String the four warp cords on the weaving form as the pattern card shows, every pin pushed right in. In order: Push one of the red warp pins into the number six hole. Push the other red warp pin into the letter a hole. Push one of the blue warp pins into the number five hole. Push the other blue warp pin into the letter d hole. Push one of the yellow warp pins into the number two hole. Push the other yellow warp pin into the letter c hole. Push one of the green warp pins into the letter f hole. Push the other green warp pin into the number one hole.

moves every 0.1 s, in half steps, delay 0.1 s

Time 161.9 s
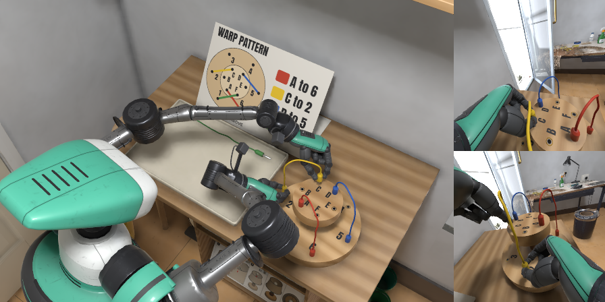C554 R522816446557566549565500424001t516535624i517558625m507545563r490543556l478542551e509744377 L546794443518588456402517495001t515465624i516441625m506455562r490457556l478459551e430767472

L501510499
L501510499
L500510497
L499514499
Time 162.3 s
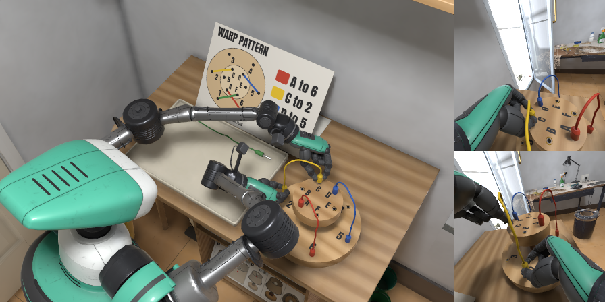C554 R522816446557566549565500424001t516535624i517558625m507545563r490543556l478542551e509744377 L545795443518588456402517495001t515464623i516441625m506455562r490457556l478459551e430768472

L500518500
L501520499
L503522497
L502522496
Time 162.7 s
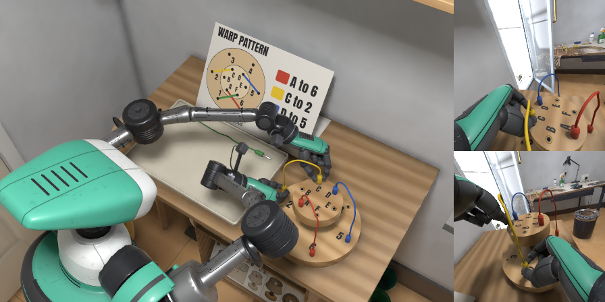C554 R522816446557566549565500424001t516535624i517558625m507545563r490543556l478542551e509744377 L545796443518588456402518495001t516464623i516441625m506455562r490457556l478459551e430768472

L500522497
L502520496
L503520497
L503520497
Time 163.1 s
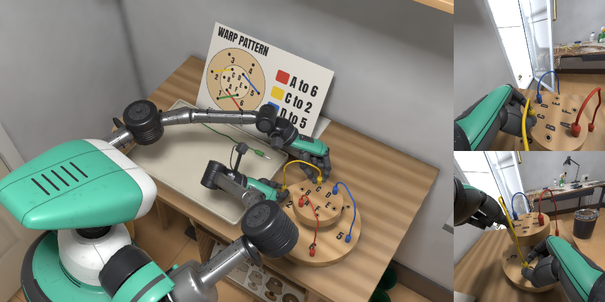C554 R522816446557566549565500424001t516535624i517558625m507545563r490543556l478542551e509744378 L545798443518588456402518495001t516464623i516441625m506455562r490457556l478459551e429769472

L501522499
hold
hold
L503518497
L503514497t503465481i508537478
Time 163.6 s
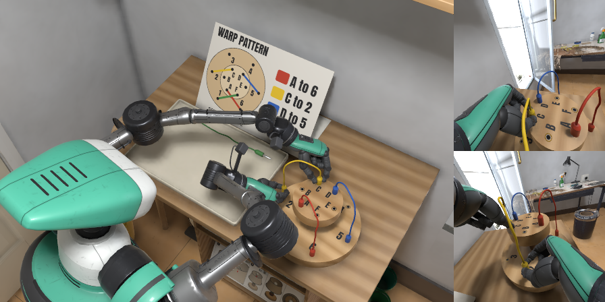C554 R522816446557566549565500424001t516535624i517558625m507545563r490543556l478542551e509745377 L545798443519588456402518495001t516463623i516441625m506455562r490457556l478459551e429770472

L503510497
L501506499
L500502497
L500498497
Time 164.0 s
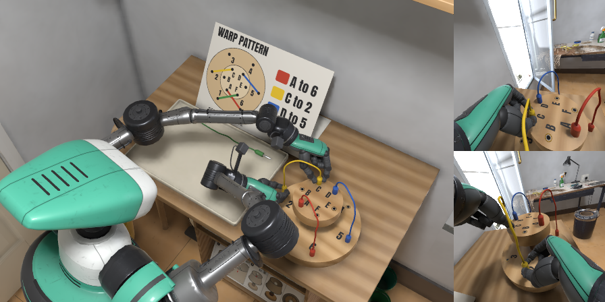C554 R522816446557566549565500424001t516535624i517558625m507545563r490543556l478542551e509745377 L545798443518588456402517495001t516464623i516441625m506455562r490457556l478459551e430769472

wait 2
Lt503472487i506529485
Lt501490497i502511497
Lt500501500i500499500
Lt500501500i500499500
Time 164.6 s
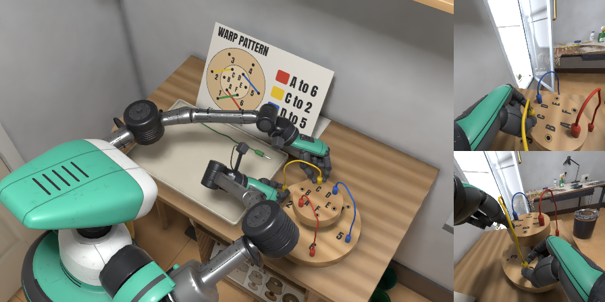C554 R522816446557566549565500424001t516535624i517558625m507545563r490543556l478542551e509744377 L545798443518588456402517495002t515465624i516440625m506455562r490457556l478459551e430769472

Lt500501500i500499500
L500500500t501502500i500499500
Lt501506500i500495500m500500502r500501501l500501501
Lt500508500i499493500r500502504l501502503
Lt499505500i499496500m500501507r500501503l501502505
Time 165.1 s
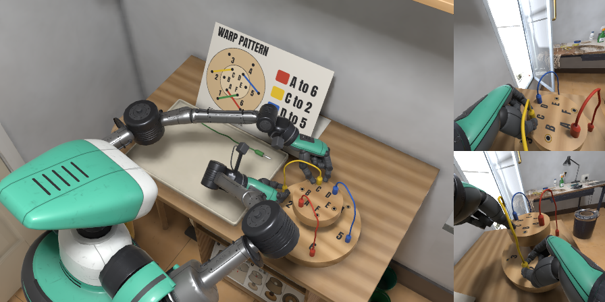C554 R522816446557566549565500424001t516535624i517558625m507545563r490543556l478542551e509744377 L545798443518588456402517495010t516470624i516435625m506455564r490458557l478459552e430769472

Lm500503506r500501506
Lm500501506r500501505
Lm500500505r500501505l500500502
Lr500500502
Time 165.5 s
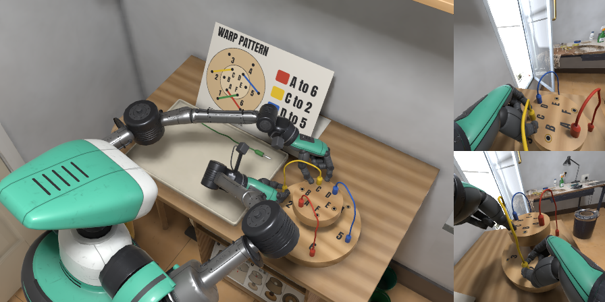C554 R522816446557566549565500424001t516535624i517558625m507545563r490543556l478542551e509744377 L545798443518588456402517495014t515474624i515432626m506457571r490460564l479461556e430769472

Lr500500502l500500502
Lm500500501r500500501l500500502
hold
L500496506
L499492511
L499488520
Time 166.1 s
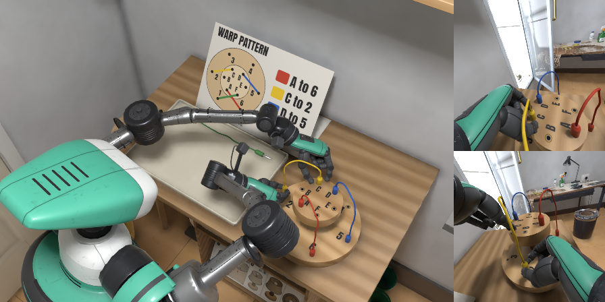C554 R522816446557566549565500424001t516535624i517558625m507545563r490543556l478542551e509744377 L545798444518588456402517495014t515474624i515432626m506457574r490460566l479461559e430769472

L496484525
L497482530
L497484530
L497488524
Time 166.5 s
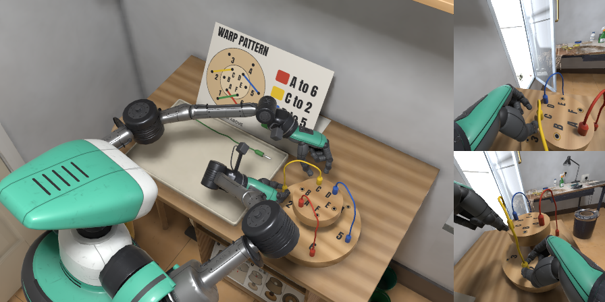C554 R522816446557566549565500424001t516535624i517558625m507545563r490543556l478542551e509744377 L545795449518588456402517495014t515474624i515432626m506457574r490460566l479461559e429769472

L499490517
Lt500500501
hold
hold
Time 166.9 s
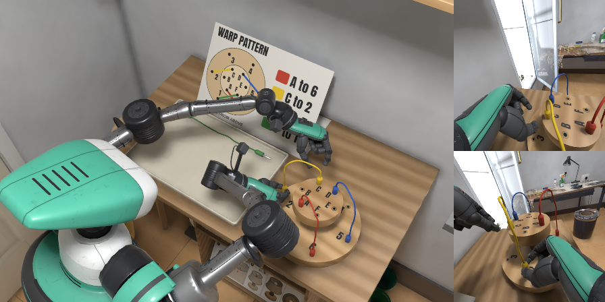C554 R522816446557566549565500424001t516535624i517558625m507545563r490543556l478542551e509744377 L545793453518588456402517495014t515474624i515432626m506457574r490460566l479461559e429768472

hold
R499500501
R497502500 L500498500
R497504500501498501500
R497506500
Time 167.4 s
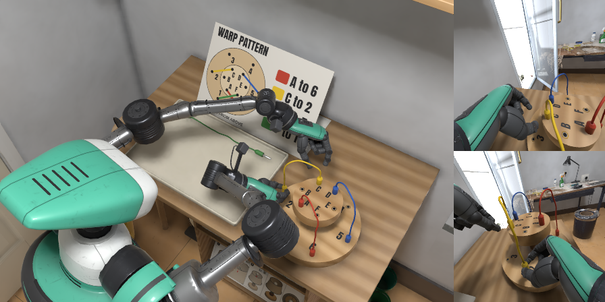C554 R522816446557566549565500424001t516535624i517558625m507545563r490543556l478542551e509745378 L545793453518588456402517495014t515474625i515432626m506457574r490460566l479461559e430768472

R497506497504500502500
R497506497
R497504497501500501500
hold
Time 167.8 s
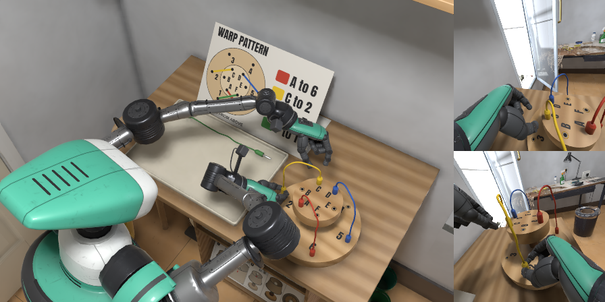C554 R521817446556565551566502425001t516535624i517558625m507545563r490543556l478542551e509745377 L545793453518588456402517495014t515474625i515432626m506457574r490460566l479461559e430768472

R497500500
hold
hold
hold
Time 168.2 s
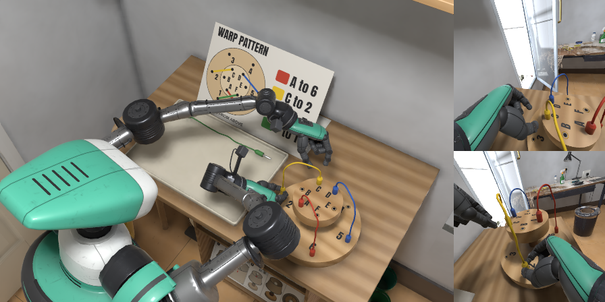C554 R521818446556566551566503425001t516535624i517558625m507545563r490543556l478542551e509745377 L545793453518588456402517495014t515474625i515432626m506457574r490460566l479461559e430768472

R500500497
hold
R501500499
R501502499
R500504500
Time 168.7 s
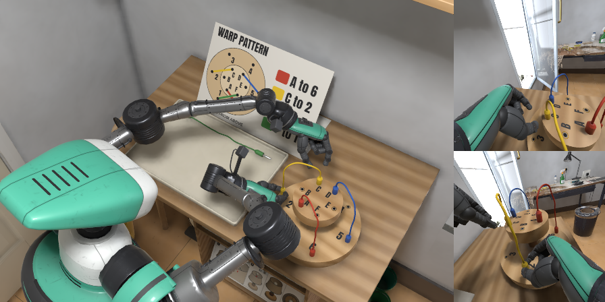C554 R521818446556566551566503425001t516535624i517558625m507545563r490543556l478542551e510746377 L545793453518588456402517495014t515474625i515432626m506457574r490460566l479461559e430768472

R500504500
R499504499
R500506497
R500506497
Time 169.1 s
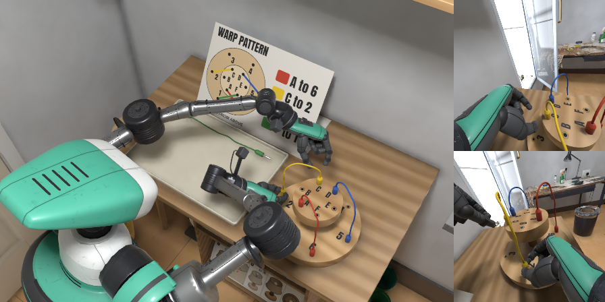C554 R521819445556566551566503425001t516535624i517558625m507545563r490543556l478542551e510746377 L545793453518588456402517495014t515474625i515432626m506457574r490460566l479461559e430768472

R499506499
R500506500
R500506500
hold
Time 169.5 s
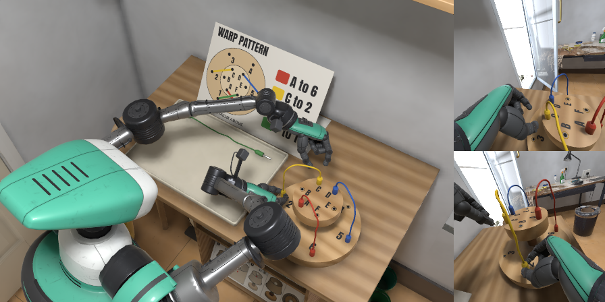C554 R521821445556566551566502425001t516535624i517558625m507545563r490543556l478542551e510747378 L545793453518588456402517495014t515474625i515432626m506457574r490460566l479461559e430768472

hold
hold
R499500501t506536482i507466480
R499502501t506538480i507464478
R499506499t506539479i508463477
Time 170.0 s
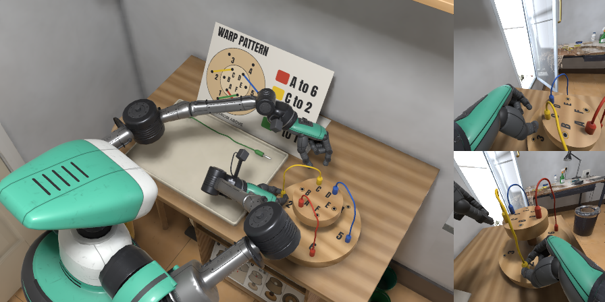C554 R521821445556566551566502425001t516535624i516557625m507545563r490543556l478542551e510747378 L545793452518588456402517495014t515474625i515432626m506457574r490460566l479461559e430768472

R499508499
R499510501
R500510503
R501512501
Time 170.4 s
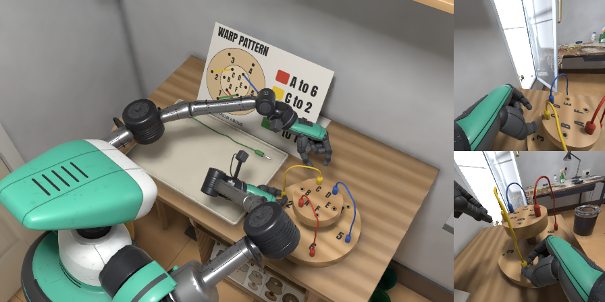C554 R521823445556566551566502425000t516542622i517551623m507545563r490543556l478542551e510748379 L545793452518588456402517495014t515474625i515432626m506457574r490460566l479461559e430768472

R504512504t504529484i506473483
R503514503t503524488i505477487
R503514503t500501500i500501500m500499511r500497509l501497508
R504514504t500501500m500499510l501498507
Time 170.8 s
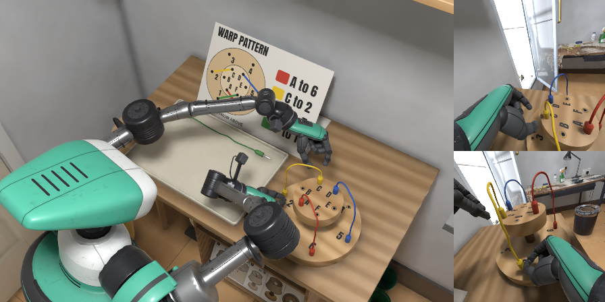C554 R521825445556566551566502425000t516543622i517551623m507545563r490543556l478541551e510749379 L545793452518588456402517495014t515474625i515432626m506457574r490460566l479461559e430768472

R503512503m500500506r500499506
R504510502i500498500r500501500
R504510502l500500499
R504510502m500500499
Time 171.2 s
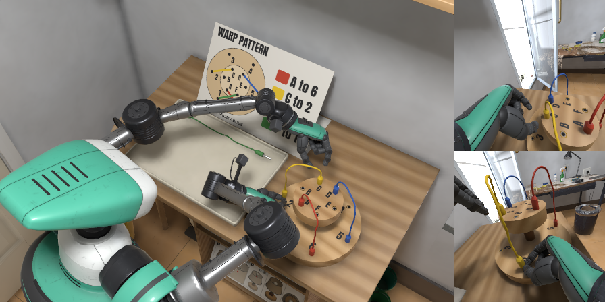C554 R521827445555566551566503425000t515541623i516554624m507544572r490541564l479540558e510750380 L545792452518588456402517495014t515474625i515432626m506457574r490460566l479461559e430768472

R504506502t501504499
Rt501505499i501496499
Rt501506498i501495498m500500499r500500499
Rt501507498i501494498l500500499
Rt501508497i501493497m500500498r499500498l500501499
Ri501493497
Rt501503499i500498499m500499500r499500500
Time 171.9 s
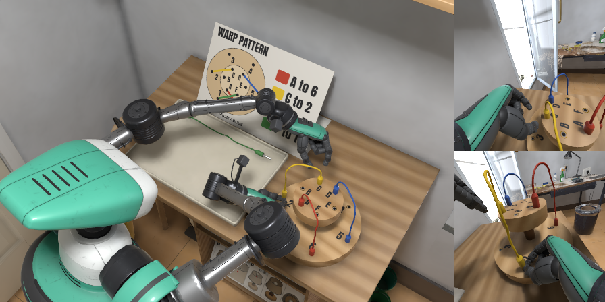C554 R521828445555566551566502425000t515542623i517553624m507544569r490541561l479540556e510751381 L545793453518588456402517495014t515474625i515432626m506457574r490460566l479461559e430768472

Rt501492501i499507501m500500502r500500502l500500502
Rt500485502i498513502r500499505
Rt501485501m500500502r501499503
Rt500491501m499500502r500500502l500500502
Ri500503500m499500502r500500501l500499503
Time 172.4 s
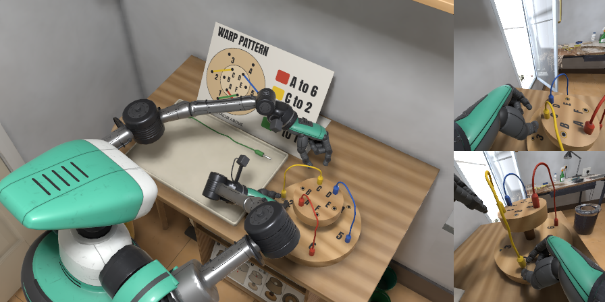C554 R522828446556566551566502425009t515530624i515564626m507544571r490540565l479540557e510751381 L545793453518588456402517495014t515474625i515432626m506457574r490460566l479461559e430768472

Rm500500502
Rl500499503
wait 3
R500496500l501500500
R500490500
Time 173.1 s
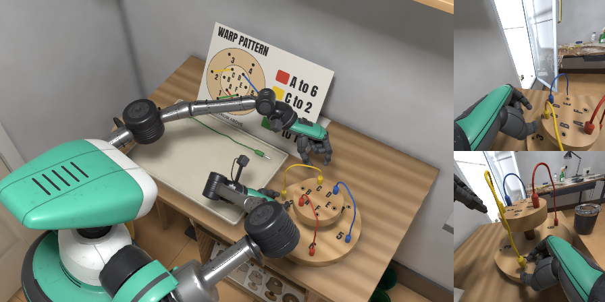C554 R522828446556566551566502425014t515526625i515566626m507544574r490540566l479538561e510751381 L545793453518588456402517495014t515474625i515432626m506457574r490460566l479461559e430768472

R500484500l501500499
R500482500l500500499
R501482501
R503484503
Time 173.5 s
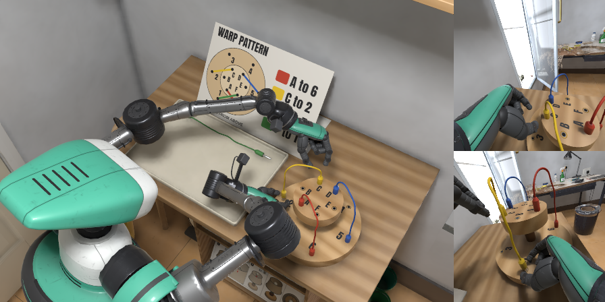C554 R522825446556566551566503425014t515526625i515567626m507544574r490540566l479538561e510750380 L545793452518588456402517495014t515474625i515432626m506457574r490460566l479461559e430768472

R503488506
R503490506l500501499
hold
hold
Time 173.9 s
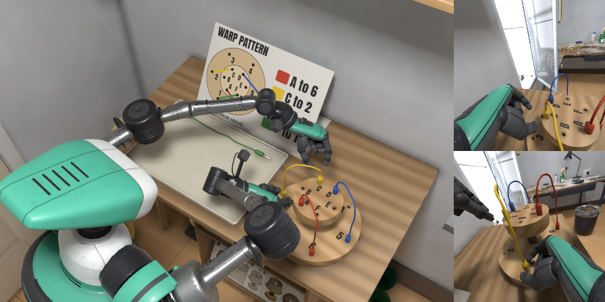C554 R522823447556566551566502425014t515526625i515567626m507544574r490540566l479539560e510748379 L545793453518588456402517495014t515474625i515432626m506457574r490460566l479461559e430768472

hold
Rt500506500i500494500
R499500501
Rt500506500i500494500
R499498501
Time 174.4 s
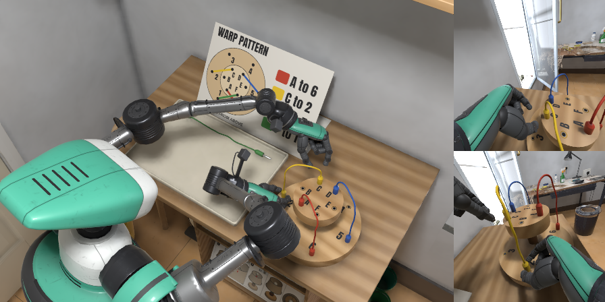C554 R522823447556566551566503425008t515530625i515562626m507544574r490540566l479539559e510748379 L545793453518588456402517495014t515474625i515432626m506457574r490460566l479461559e430768472

Rt500507498i501493498m500500499r500500499
Rt501514495i502485495m500500497r500500497l500500498
Rt502521492i504479491
Ri504479491m500500497r500500497l501500497
Rt503521492i504478491m500500497r500500497
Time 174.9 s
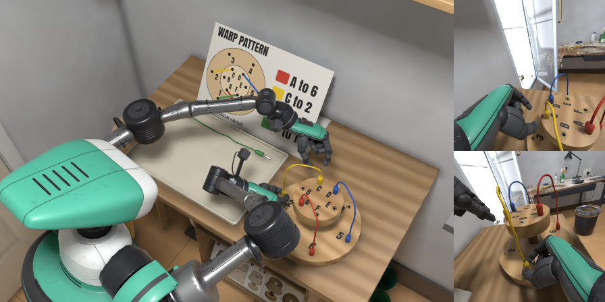C554 R522823447556566551566502425002t515535624i516559625m507544572r490540564l478539558e510748379 L545793453518588456402517495014t515474625i515432626m506457574r490460566l479461559e430768472

R499498501m500500497r500500497l501501498
Rm500500497r500500497l500500498
R500498500
Rm500500497r500501497l500500498
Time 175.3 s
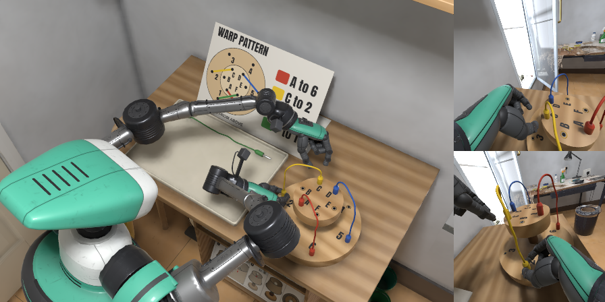C554 R522823447556566551566503425001t515535624i517559626m507544568r490540560l479540555e510748379 L545793453518588456402517495014t515474625i515432626m506457574r490460566l479461559e430768472

hold
Rm500500497r500501498l500501498
hold
hold
Rt504521492m500501499r500501499l500501499
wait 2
Rr499502499
hold
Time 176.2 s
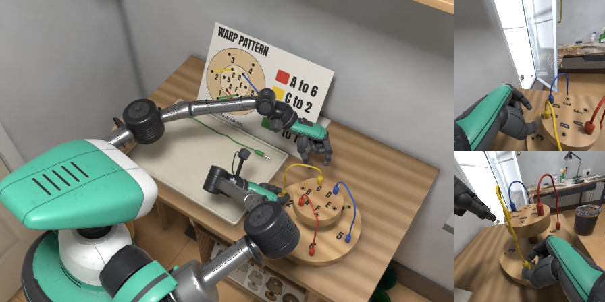C554 R522823447556566551566503425002t515535624i517559626m507545563r490543556l478542551e510748379 L545793453518588456402517495014t515474625i515432626m506457574r490460566l479461559e430768472

hold
Rt505527488i504472486
R500500500t505528487i504471485
R500504500t505529487i505470485
R500508500
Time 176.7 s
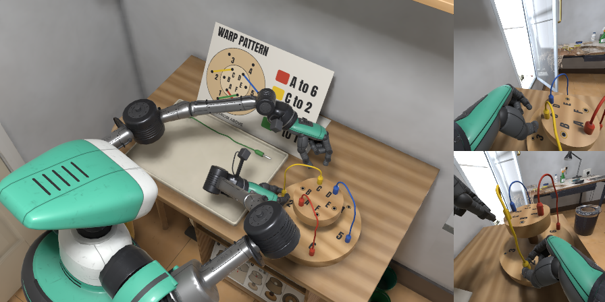C554 R522823447556566551566503425001t515536624i517559625m507545563r490543556l478542551e510749379 L545793453518588456402517495014t515474625i515432626m506457574r490460566l479461559e430768472

R499512499
R499514499
R499512499e497500506
R499510499
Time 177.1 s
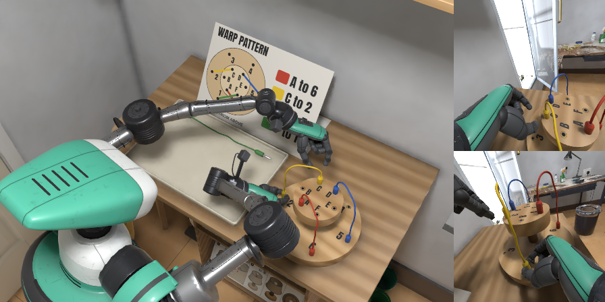C554 R522824447556565551566502425002t516535624i516558625m507545563r490543556l478542551e510749380 L545793452518588456402517495014t515474625i515432626m506457574r490460566l479461559e430768472

hold
hold
hold
hold
R499510501t504530486i506470485
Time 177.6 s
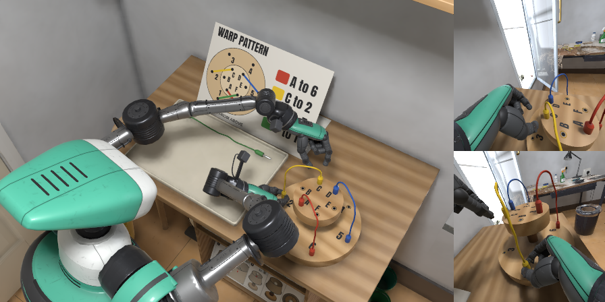C554 R522824447556565551566502425002t517535624i516558625m507545563r490543556l478542551e509749380 L545793452518588456402517495014t515474625i515432626m506457574r490460566l479461559e430768472

R500512503t504531485i507469484
R501514501
R501516501500500503500
R500518503
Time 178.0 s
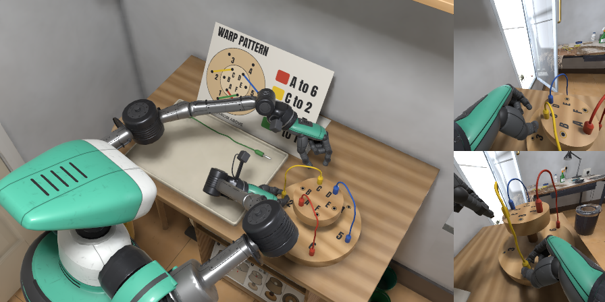C554 R522825447556565551566502425001t517535624i516559625m507545563r490543556l478542551e509749381 L545792452518588456402517495014t515474625i515432626m506457574r490460566l479461559e430768472

R499516501
R499514501
R499514501
R499514501
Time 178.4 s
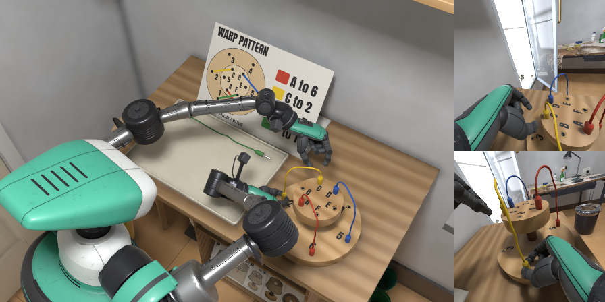C554 R522827447556565551566503424001t517536624i516559625m507545563r490543556l478542551e509750381 L545793452518588456402517495014t515474625i515432626m506457574r490460566l479461559e430768472

hold
R499510501
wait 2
R501512501t503532484i507466481
R501514501t503533484
R500516503
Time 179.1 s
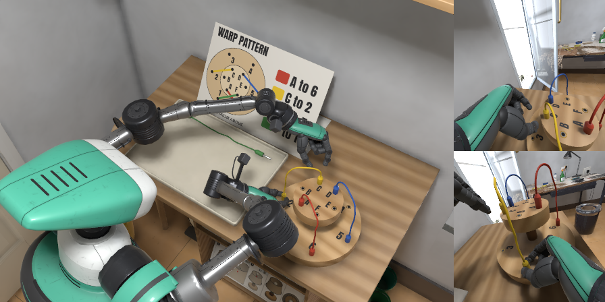C554 R522827447556565551566503425001t517535624i516558625m507545563r490543556l478542551e509751381 L545792452518588456402517495014t515474625i515432626m506457574r490460566l479461559e430768472

R500516503 L501502501
hold
R501516501
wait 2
R500512503
R500508503
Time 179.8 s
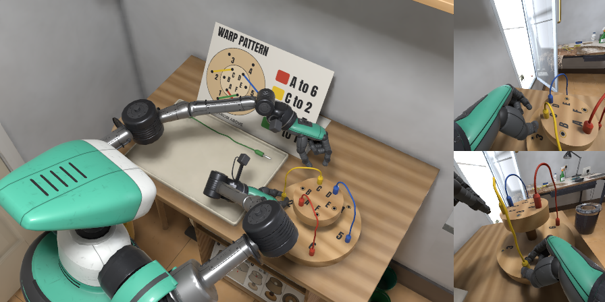C554 R522828447556565551566503425001t517535624i517558625m507545563r490543556l478542551e510751381 L545792452518588456402517495014t515474625i515432626m506457574r490460566l479461559e429768472

R500504503
R500502503
R500498503
R498496504
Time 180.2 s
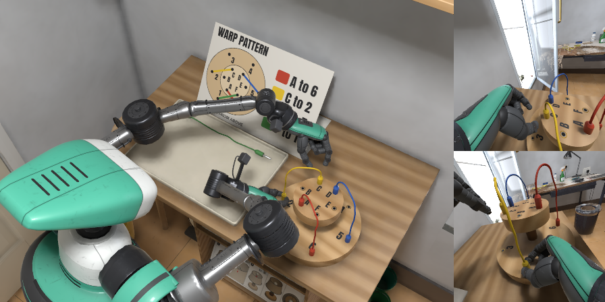C554 R522827447556566551566503424001t516535624i516558625m507545563r490543556l478542551e510750381 L545793452518588456402517495014t515474625i515432626m506457574r490460566l479461559e429768472

R497496503
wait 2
Rt501518494i503481493
Rt501500500i500499500
R499498501t500499500i500501500
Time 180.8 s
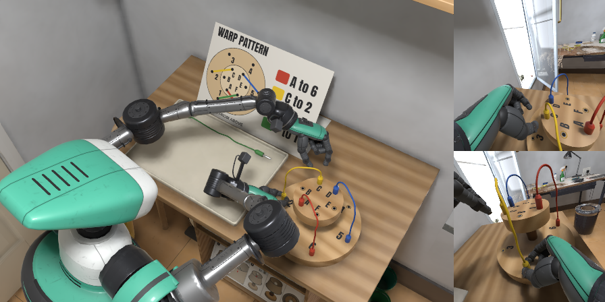C554 R522827447556566551566503424002t515535624i516559625m507545563r490543556l478542551e510750381 L545793452518588456402517495014t515474625i515432626m506457574r490460566l479461559e429768472

Rt500499500i500501500
Rt500498499i500501499
Rt500497500i500501499
Rt500493500i500506499m500498503r500498504l501498502
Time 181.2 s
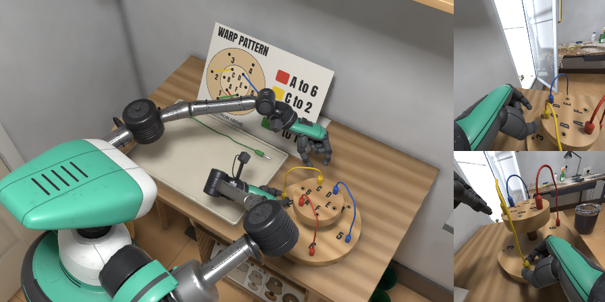C554 R522827447555566551566503425005t515533624i515562626m507545563r490543556l478542551e509750381 L545793453518588456402517495014t515474625i515432626m506457574r490460566l479461559e429768472

Ri500507500m500499504l501498503
Ri499504500m500499507r500498507l501498506
Rm500500506
Ri500499500m499500506r500500504
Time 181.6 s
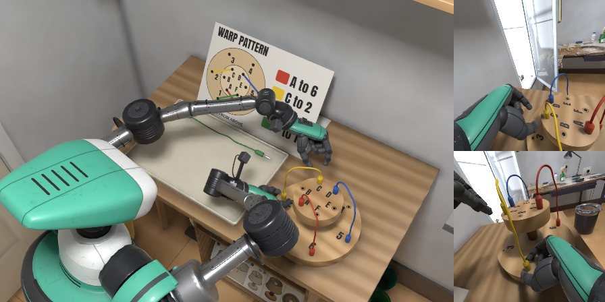C554 R522827447555566551566503425014t515527624i515569625m507544568r490541561l479539555e509750381 L545793453518588456402517495014t515474625i515432626m506457574r490460566l479461559e429768472

Rm499499503l500500502
Rm500500502r500500502
Rm500501502
Rl500500501
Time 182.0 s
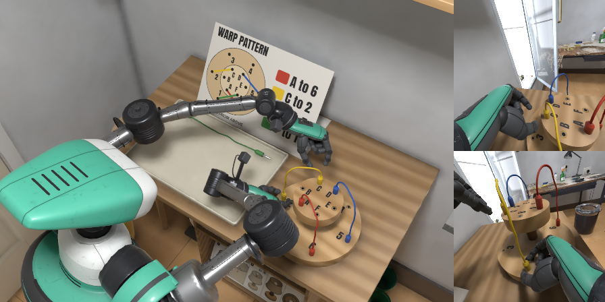C554 R522827447555566551566503425014t515527624i515568625m506543573r490541565l479539559e510750381 L545793453518588456402517495014t515474625i515432626m506457574r490460566l479461559e429768472

R497496500
R493494495
R488488492
R485484489
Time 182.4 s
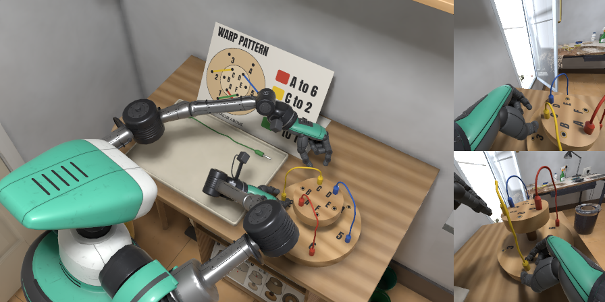C554 R521826447555566551566503425014t515527624i515568625m506544574r490541566l479539560e509750381 L545793453518588456402517495014t515474625i515432626m506457574r490460566l479461559e429768472

R484480488
R482480489
R484482488
R488486489
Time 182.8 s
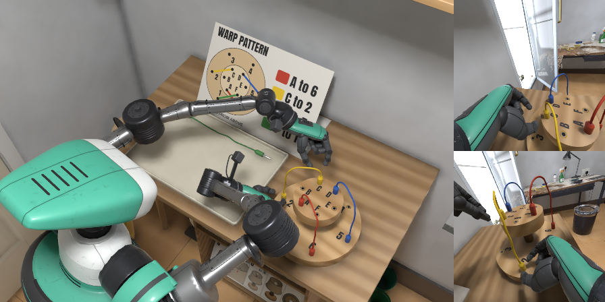C554 R518822445555566551566503425014t515527624i515568625m506544574r490541566l479539560e509748379 L545793453518588456402517495014t515474625i515432626m506457574r490460566l479461559e429768472

R493490493
hold
hold
R497500500
hold
